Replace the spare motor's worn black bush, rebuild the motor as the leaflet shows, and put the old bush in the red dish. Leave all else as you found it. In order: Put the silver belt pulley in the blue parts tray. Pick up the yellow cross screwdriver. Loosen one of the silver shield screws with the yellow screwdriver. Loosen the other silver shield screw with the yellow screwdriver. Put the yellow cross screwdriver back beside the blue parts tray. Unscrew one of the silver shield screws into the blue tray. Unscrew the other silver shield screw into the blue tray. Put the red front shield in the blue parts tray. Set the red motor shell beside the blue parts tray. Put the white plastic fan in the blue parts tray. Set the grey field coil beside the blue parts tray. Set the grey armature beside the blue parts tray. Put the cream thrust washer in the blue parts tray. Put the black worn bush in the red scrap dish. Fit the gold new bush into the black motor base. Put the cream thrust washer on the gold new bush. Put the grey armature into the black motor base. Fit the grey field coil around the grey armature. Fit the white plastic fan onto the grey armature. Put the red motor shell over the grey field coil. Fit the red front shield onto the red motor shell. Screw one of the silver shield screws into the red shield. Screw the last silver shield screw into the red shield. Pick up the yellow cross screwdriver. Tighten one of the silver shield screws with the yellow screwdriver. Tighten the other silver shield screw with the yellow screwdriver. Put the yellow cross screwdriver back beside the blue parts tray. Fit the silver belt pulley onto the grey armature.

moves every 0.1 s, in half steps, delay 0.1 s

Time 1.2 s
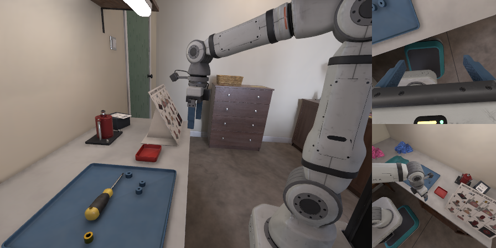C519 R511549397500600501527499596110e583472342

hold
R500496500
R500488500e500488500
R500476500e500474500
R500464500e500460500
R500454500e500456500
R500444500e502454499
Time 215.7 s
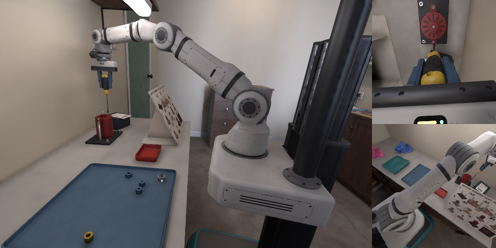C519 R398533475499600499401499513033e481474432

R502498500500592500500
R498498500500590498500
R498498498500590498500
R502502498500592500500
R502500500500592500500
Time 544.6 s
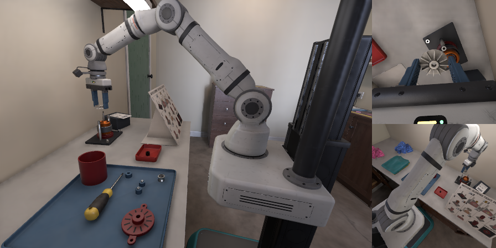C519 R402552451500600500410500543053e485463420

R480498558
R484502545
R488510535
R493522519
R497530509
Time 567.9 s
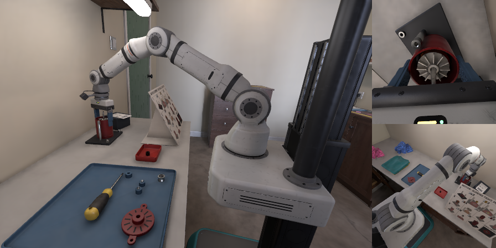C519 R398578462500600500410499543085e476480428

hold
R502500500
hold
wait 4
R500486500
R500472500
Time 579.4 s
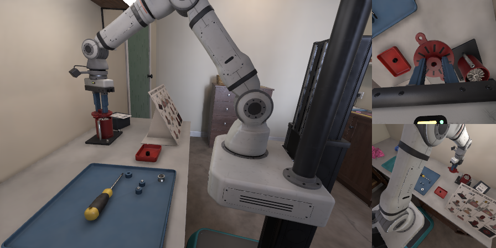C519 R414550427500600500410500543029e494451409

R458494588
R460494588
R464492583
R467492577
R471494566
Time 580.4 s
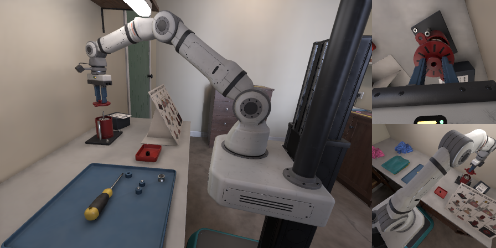C519 R398549461500600500410500543029e481470425

R500528500
R502520500
R502510500
hold
hold
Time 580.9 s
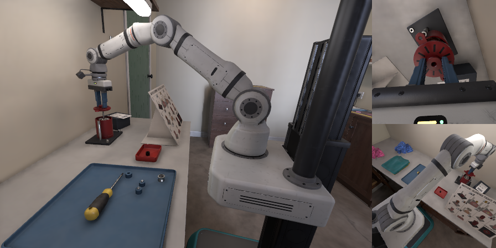C519 R398555461500600500410500543029e480471426

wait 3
R500502502
R501506506500498502500
R501508506
R502506502500498500500
R502506500
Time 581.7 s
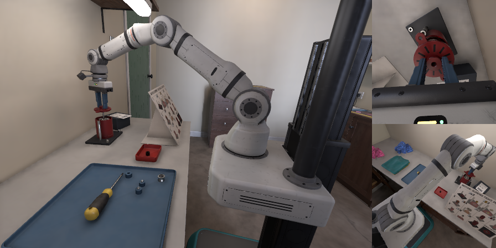C519 R398556462499600501409499542029e480472426

R502508500
R500508500
R500506500
R502506500
R502508500
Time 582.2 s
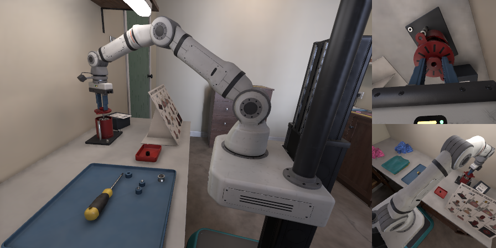C519 R398558462499600501409499542029e480472426

R502508500
R500506500
R500506500
R500506500
R500508500
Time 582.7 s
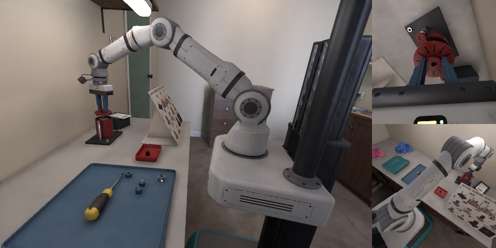C519 R398560462499600501409499542029e479473427

R502508500
R502508500
R500506500
R500506500
R500506500
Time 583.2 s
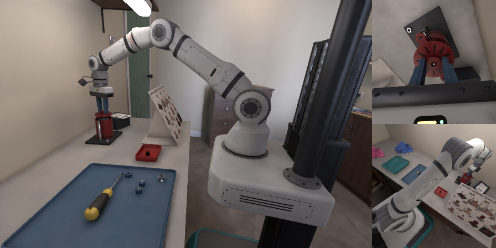C519 R398563462499600500409499542029e479474427

R500506500
R500506500
R500506500
R500506500
hold
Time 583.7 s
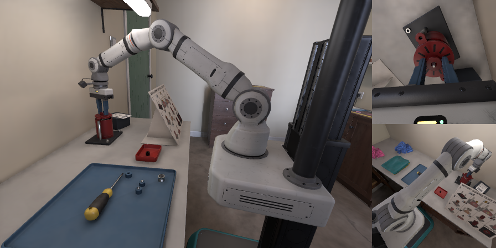C519 R398565462499600501409499542029e479475427

hold
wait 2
R502500502
R502502502
R500502500
R500502498
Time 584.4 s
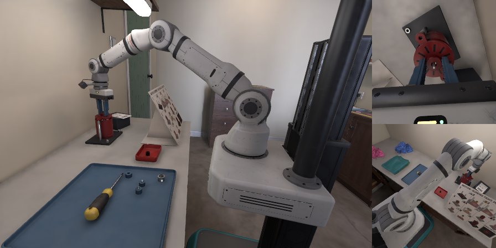C519 R398565463499600500409499542029e478475427

R500502498
R502504500
hold
R500502502
R500502502
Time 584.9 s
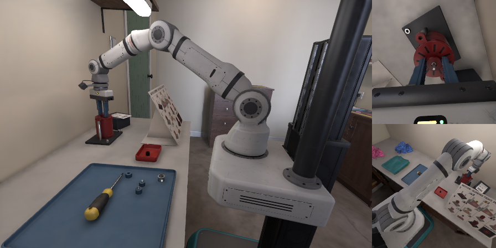C519 R398566462499600500409499542029e478475427

R502504502
hold
R502504500
R500506500
R500508500
R500498500
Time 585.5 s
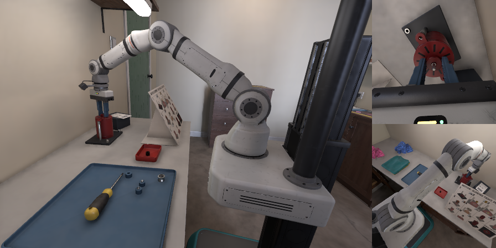C519 R398567462499600500409499542029e478475427

hold
hold
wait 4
R502500500
R502500498
R502500498500502500500
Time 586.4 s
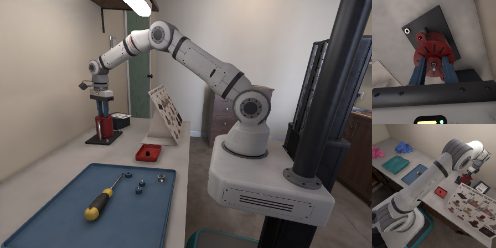C519 R398567462499600500409499542029e478475427

hold
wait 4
R500502498500500500515
hold
hold
hold
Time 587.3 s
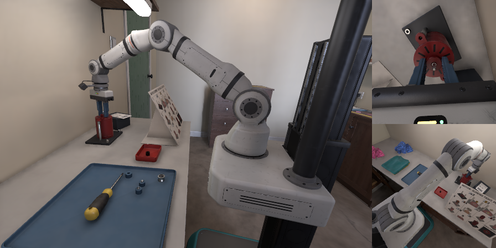C519 R398567462499600501410499543034e478475427

hold
hold
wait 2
R502486502
R502472502
R500456500
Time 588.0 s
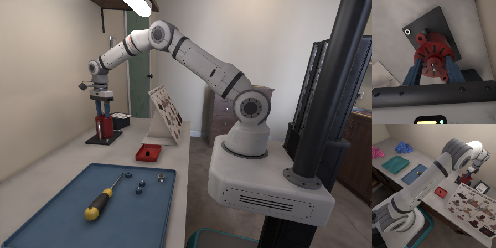C519 R398565462499600501410499543044e479474427

R500446498
R501432496
R508428486
R521452458500496500500
R534484429500492500500
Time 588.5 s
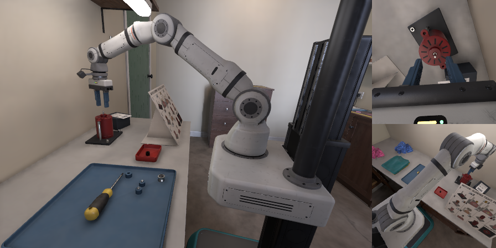C519 R399550460499600501409499542044e483467424

R542506412500490500500
R542510412500490500500
R542514414500490500500
R542514414500490498500
R542514414500490498500
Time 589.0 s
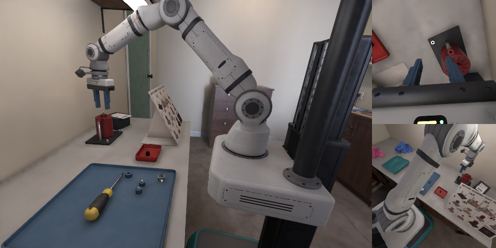C519 R409552439499600501406499535044e491454412

R540514414498490500500
R540516416498490500500
R542518416500490500500
R545520417500490498500
R547518419500490500500
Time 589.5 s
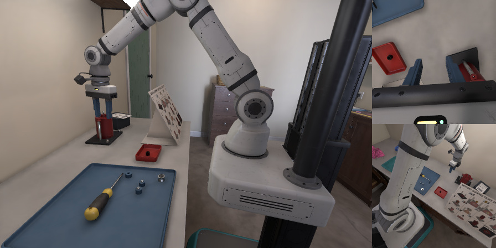C519 R420557417499600501403499526044e498447402

R554518424498490500500
R560518425498488500500
R565518428500486498500
R565518430500486498500
R565518430500488500500
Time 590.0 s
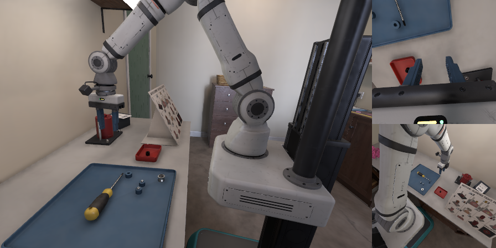C519 R434561398499600501401499516044e506441394

R563520428500488500500
R565520428500488500500
R565520428498486498500
R565520428498486498500
R563520430500488500500
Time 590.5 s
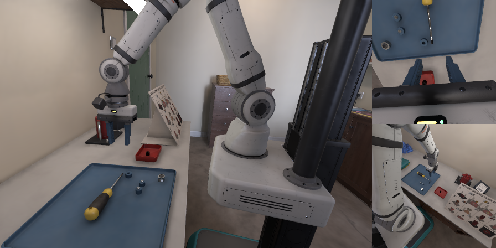C519 R451567380499600500400499504044e513438387

R560520435500488500500
R557520441500488500500
R548522451498490498500
R540526459498490498500
R529532469
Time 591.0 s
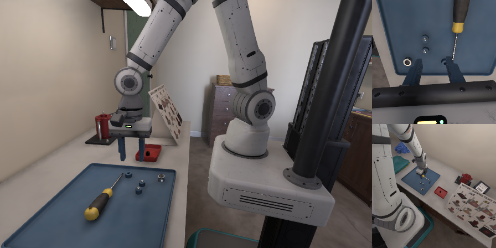C519 R464572365499600500400499495044e516437380

R521538478500496500500
R512544488
R503546495
R500544500
R500538500
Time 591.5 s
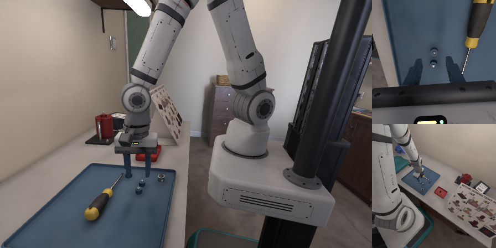C519 R468583361499600500400499492044e508442375

R502528500
R500520502
R500510502
hold
R500500500
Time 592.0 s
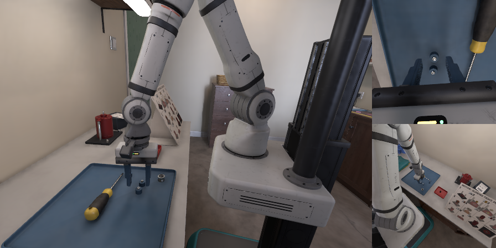C519 R468588361499600500400499492044e505444374

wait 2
R500500500500500500471
R500504500
R498506500
R498508500
R498506500
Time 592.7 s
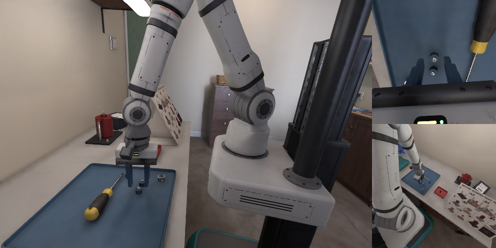C519 R468589361499600500400499492028e504445373

R500506500
R500504500
R500504500
R500504500
R500506500
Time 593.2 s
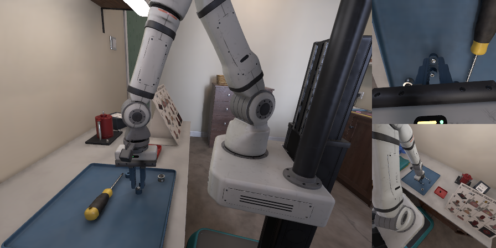C519 R468591361499600500400499492015e502446373

hold
R500504500
R500504500
R500504502
R500504502
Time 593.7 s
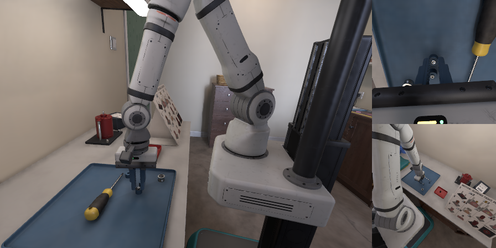C519 R468592361499600500400499492015e501447373

hold
R500500500
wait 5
R500500500500500500494
hold
hold
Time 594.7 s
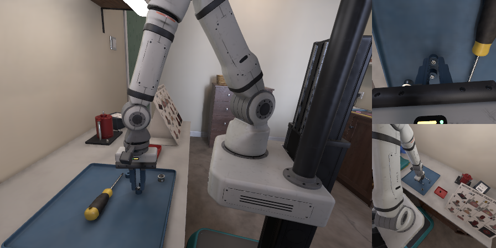C519 R468592361499600500400499492012e501447373

R500500500500500500496
R500500500500500500497
hold
hold
R500500500500500500497
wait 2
R500492500
R500486500
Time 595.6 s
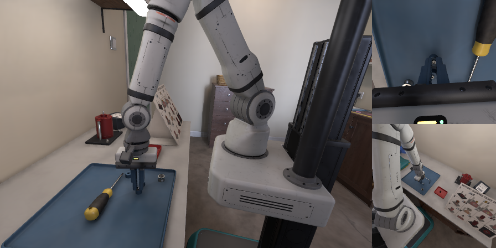C519 R468592361500600500400500492008e502446373

R500480500
R502480500
R502476500
R500472500
R500460500
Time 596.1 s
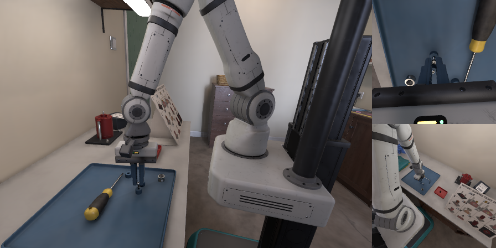C519 R468586361499600500400499492008e506443375

R498448500
R491434508500502500500
R479430518500506500500
R458444538500510500500
R443460557500514500500
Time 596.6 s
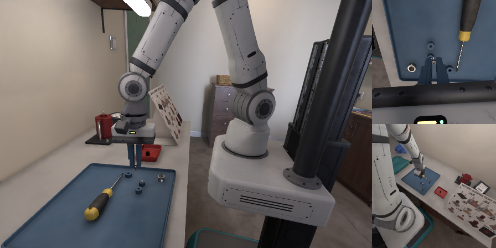C519 R464571365499600500400499496008e516437381

R432472567500518500500
R432476567500518500500
R432478567500518500500
R433480569502516500500
R433478570502516500500
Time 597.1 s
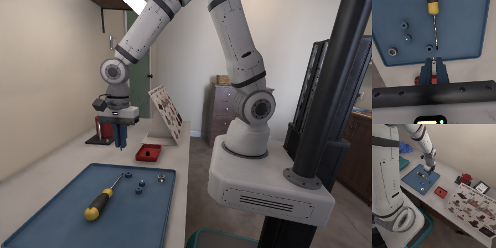C519 R447565382500600500401500511008e511439388

R435476568500518502500
R435474568500518502500
R432474567500518500500
R432474565502516500500
R434476564502516500500
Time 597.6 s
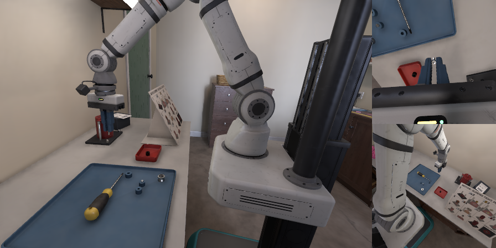C519 R430558399500600500403500526008e504443396

R437480568500516502500
R439484571500518502500
R442486577500520500500
R447488580500522500500
R452492584500522500500
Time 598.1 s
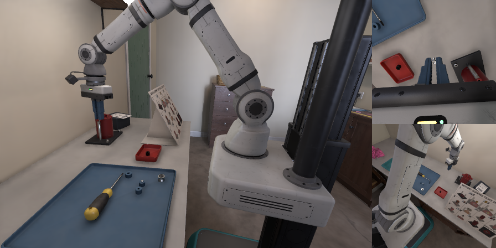C519 R415554418500600500409500541008e495450404

R458494586502522500500
R460496584502522502500
R459496582500520502500
R460496574500518502500
R463496565500516500500
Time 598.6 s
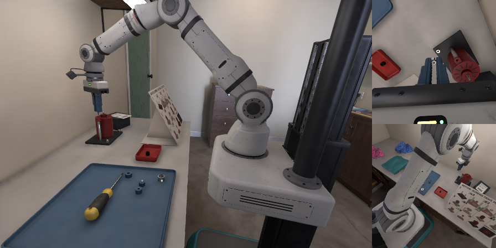C519 R404553438499600500418499557008e487459414

R469498554502514500500
R475502545500512500500
R483510533500508502500
R490516522500506502500
R494522511
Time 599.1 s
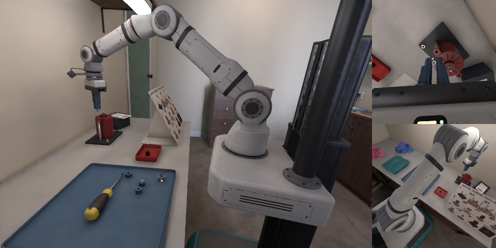C519 R398555449499600500424499565008e482466419

R497526505
R500530502
R502528500
R502522500
R500516498
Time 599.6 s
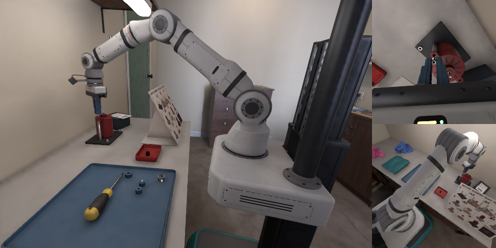C519 R398561449499600500424499565008e480469420

R500510500
hold
hold
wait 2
R500502500
R500504502
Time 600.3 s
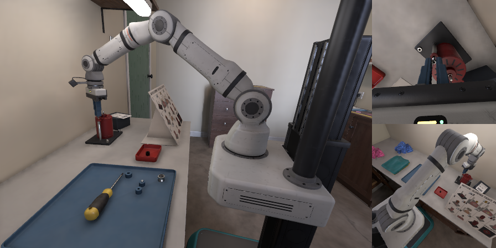C519 R398563449499600501424499565008e480469420

R500506502
R500504502
R500504502
R500504502
R500504500
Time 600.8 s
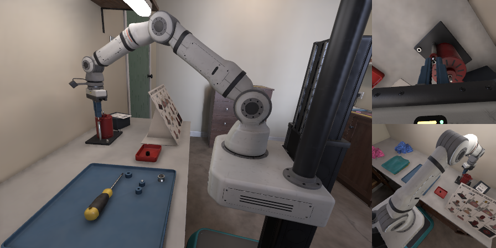C519 R398564450499600500424499565008e479470421

R500504500
R500504500
R500504500
R500504500
hold
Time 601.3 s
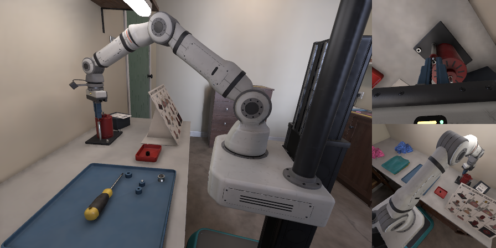C519 R398565450499600501424499565008e479470421

R502502500
R502502500
R500504498
R500504498
R500504500
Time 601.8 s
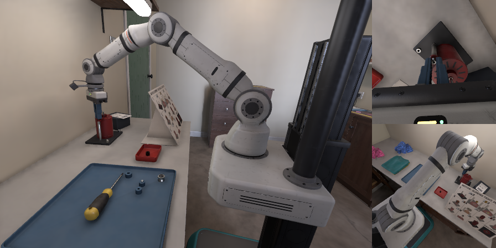C519 R398566450499600501424499565008e479471421

R500502500
R500504500
R500504500
R500500500
hold
hold
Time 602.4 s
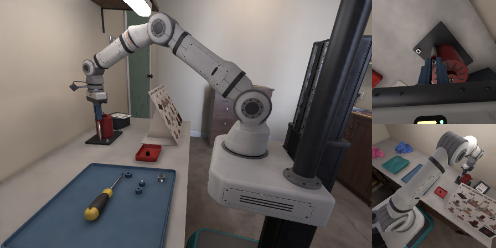C519 R398567450499600501424499565008e479471421

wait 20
R500500500500504500500
R500500500500514500500
R500500500500526500500
R500500500500532500500
R500500500500532500500
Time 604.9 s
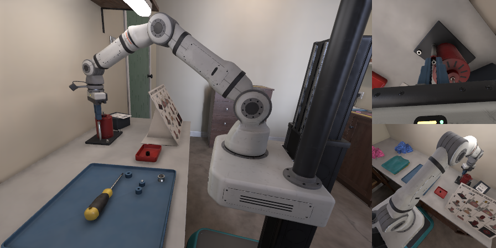C519 R398567450499600501435499576008e479471421

R500500500500532500500
R500500500500534500500
R500500500500534500500
R500500500500532500500
R500500500500532500500
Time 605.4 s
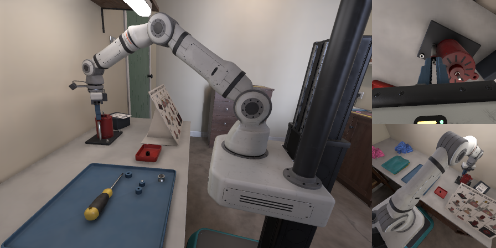C519 R398567450499600501459499591008e479471421

R500500500500532500500
R500500500500532500500
R500500500500532500500
R500500500500534500500
R500500500500534500500
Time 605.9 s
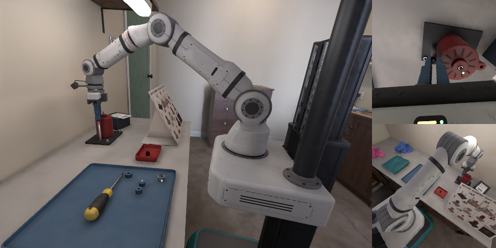C519 R398567449500600501487499599008e478471421

R500500502500532500500
R500500502500532500500
R500500502500534500500
R500500500500530500500
R500500500500518500500
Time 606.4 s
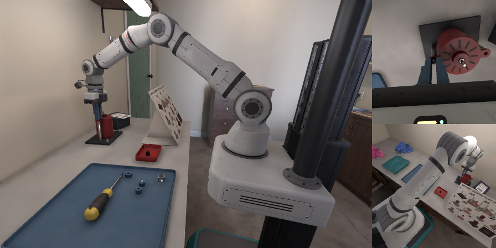C519 R398567449500600501515499599008e478471421

hold
hold
R500500500500506502500
R500500500500532502500
R498500500500560500500
